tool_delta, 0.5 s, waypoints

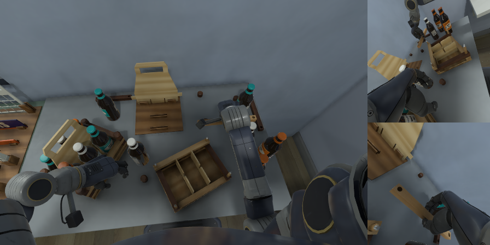R 172 631 373, 26 97 3, -10 0 100, 15, tips 15 32 124, 24 62 125, 7 62 125, -10 43 56, -22 41 51. L -223 602 130, 0 100 -1, -75 0 -66, 41, tips 15 -19 124, 24 -75 125, 6 -74 125, -10 -40 66, -21 -39 59. Base. Head -6 60. Camera 735, 0 87 50, 100 0 0

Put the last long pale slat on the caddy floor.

R514498448500500500486t501514496i499493498m500493498r500500500l501499501 L500500500500500500501t500500500i500499500m500500500r500500500l500500500 B500500500 E500500
